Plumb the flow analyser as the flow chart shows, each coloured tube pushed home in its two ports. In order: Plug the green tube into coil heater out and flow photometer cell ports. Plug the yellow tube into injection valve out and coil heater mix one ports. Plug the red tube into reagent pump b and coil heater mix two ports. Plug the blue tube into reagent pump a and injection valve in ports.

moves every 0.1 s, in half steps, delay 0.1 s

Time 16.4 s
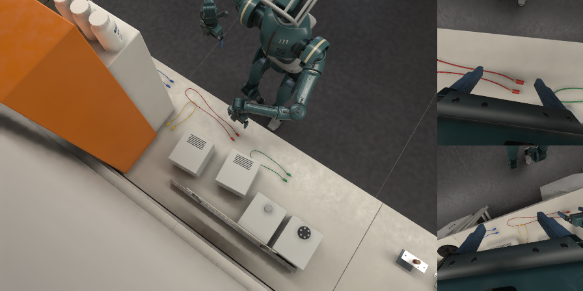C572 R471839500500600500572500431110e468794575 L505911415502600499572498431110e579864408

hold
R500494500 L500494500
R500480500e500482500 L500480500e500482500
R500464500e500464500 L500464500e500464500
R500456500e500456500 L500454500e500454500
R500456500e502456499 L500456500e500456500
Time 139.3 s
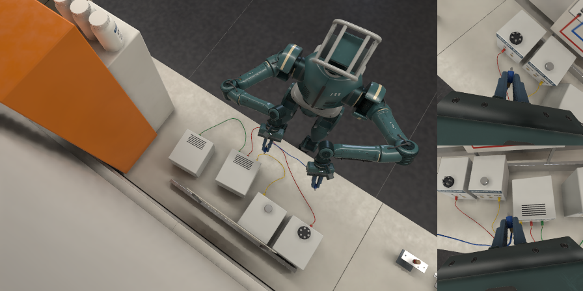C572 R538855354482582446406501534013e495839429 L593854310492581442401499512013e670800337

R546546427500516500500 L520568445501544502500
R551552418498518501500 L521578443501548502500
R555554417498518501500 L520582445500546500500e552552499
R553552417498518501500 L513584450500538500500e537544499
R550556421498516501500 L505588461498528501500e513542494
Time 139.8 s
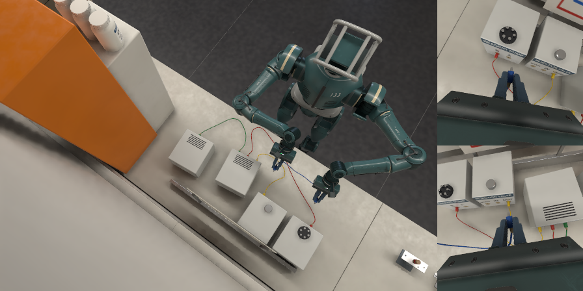C572 R552869333473582450412501548013e509843410 L599875296470582450413499550013e685814335

R548562426498514501500 L497594469500516500500e491540489
R536572438500512500500 L488596473e478540486
R519580450500508500500 L485592476500502500500e467540484
R505592463497504499500 L484584479e466534487
R493598470497502499500 L484572479
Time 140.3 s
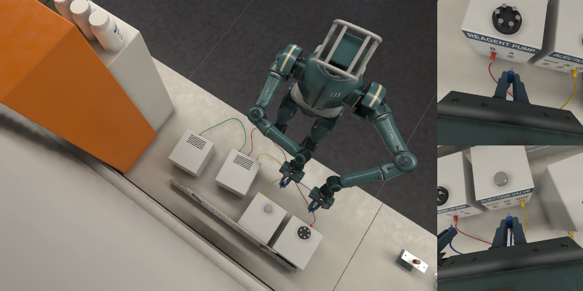C572 R561888316467582453418500557013e528848398 L597900288465582454419499559013e682825332

R487594475 L485560476
R483584477 L484552474
R483572477 L485542476
R482560475 L487532482
R483548477 L492522486
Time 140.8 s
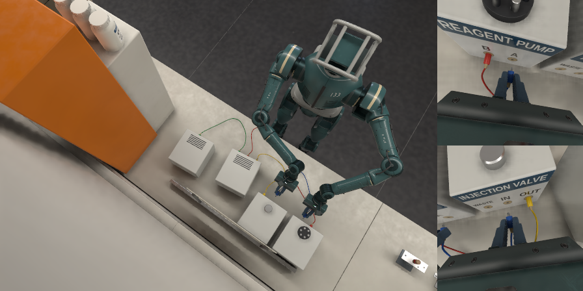C572 R558910309467582453418500558013e534858398 L593915281465582454419499559013e673833329

R487538480 L494514492
R489526485 L497506497
R493514490
R498506495
hold
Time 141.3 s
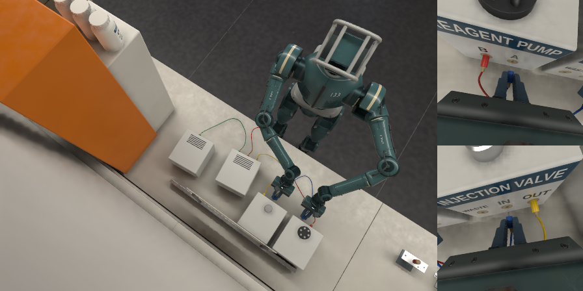C572 R555918305467582453418501558013e538861397 L592917280465582454419499559013e671835329

hold
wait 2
R497500497 L498500496
R495500493 L495500493499500503500
R494498492 L492502492
R491498491 L493502490
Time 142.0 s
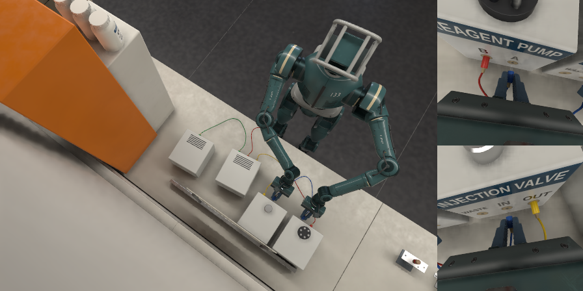C572 R554918304467582453418501558013e539861397 L591917279465581454419499559013e670836329

R493500488 L493500488
R493500488 L491498489e487492499
R491500489501502502500 L491498491
R490500487 L491498489
R488500488 L490498487
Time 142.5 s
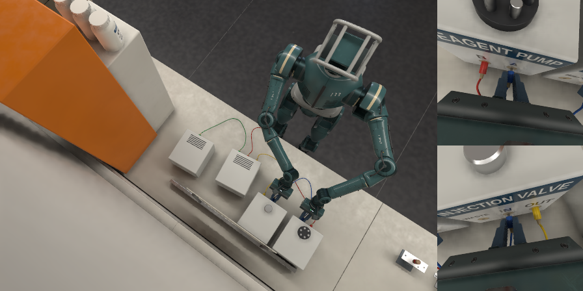C572 R553918302467582454419500558013e542860395 L590917276465581454419498559013e667835329

R486500484 L488498483
R486500482 L487498482
R488500483 L488498483
hold
R490500487
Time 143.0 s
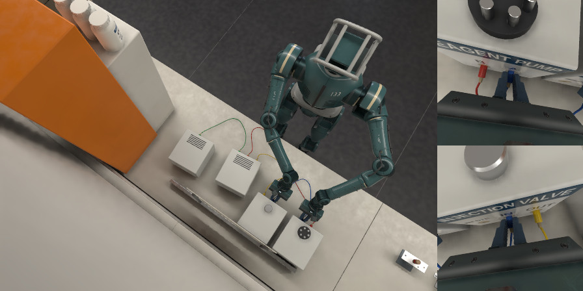C572 R552918300467583455419500558013e544859394 L589917275465582454419499559013e665836329

R491500491 L494498492
R494500496 L496498495
R497500499 L498498501
R498500501 L502498504
R498500501
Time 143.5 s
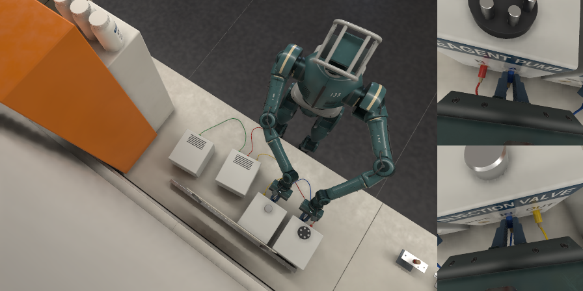C572 R552918300467582454419500558013e543860395 L589917275465581454419499559013e666836329

hold
hold
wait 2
R499500503500500500515 L502498504500500500515
hold
hold
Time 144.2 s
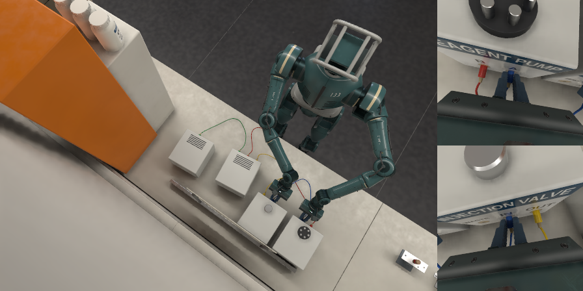C572 R552918300467582453419500558019e542860395 L589917275464581453419498559017e667836329

hold
R503498501 L501500502
R503492503 L502494504
R506482508 L506484508
R512472517 L511476515
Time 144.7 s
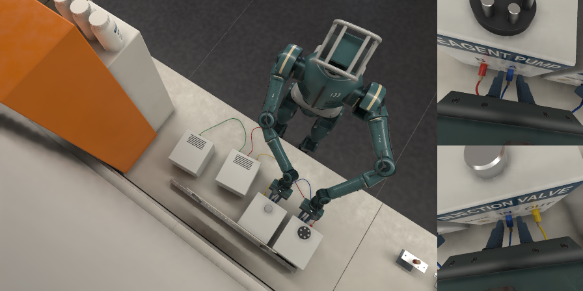C572 R552918301467582453419500558028e542860395 L589917276464581453419498559028e667835329

R518456525 L515462524
R524440533 L520446535
R521426543498498501500 L528430538498500501500e555462511
R515416553495498504500 L530420539495500504500e559458515
R505410561493498505500 L531410541492500506500e566462521
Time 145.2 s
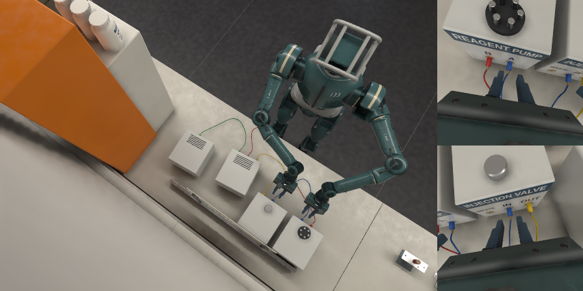C572 R557904309467581452418500557028e533856397 L594904283464580453419499559028e678829330

R496406565492496506500 L535404544488500507500e576470528
R490404566490496507500 L535400544486502508500e575474532
R491404568488496507500 L534400542485502511500e573482536
R492402567489496509500e452440526 L531406536485500511500
R492400567489496509500e458414523 L530418533487500510500
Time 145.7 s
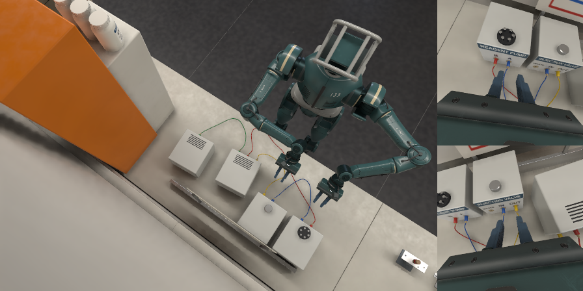C572 R556879326464574443416501554028e517847404 L603878295457571444420499560028e697821338

R493404562488496507500e463416525 L522436525490500507500
R493416558490498507500e469430529 L516458517493500505500
R492432547493498505500e480436524 L509476509
R497456532497498503500e487452519
R498474516496500502500e495472509
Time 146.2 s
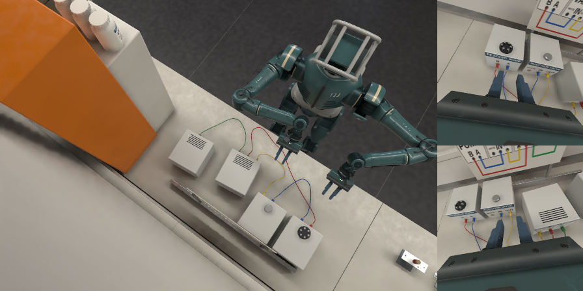C572 R554855342461565435414501551028e508828411 L608863301453564439420499560028e707821344

R499494507e499494503
Re502500499
hold
hold
hold
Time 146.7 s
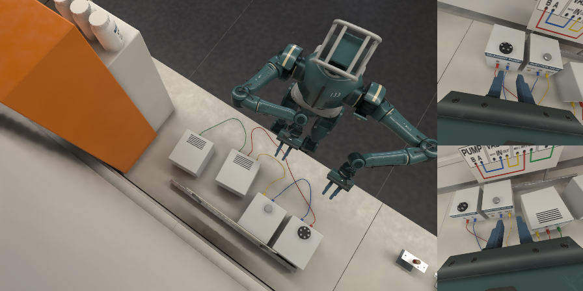C572 R554852344461564434414501551028e507824412 L608863301453564439420499560028e707820344

hold
hold
hold
hold
hold
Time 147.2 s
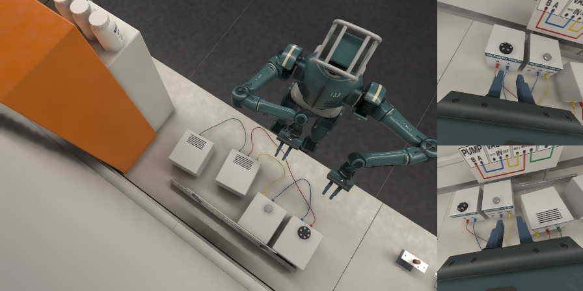C572 R554852344461564434414501551028e507824412 L608863301453564439420499560028e707820344

hold
hold
hold
hold
hold
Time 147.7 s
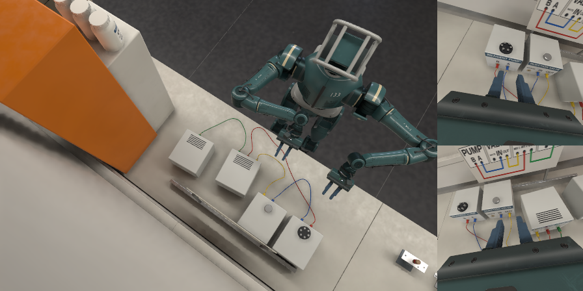C572 R554852344461564434414501551028e507824412 L608863301453564439420499560028e707820344

done
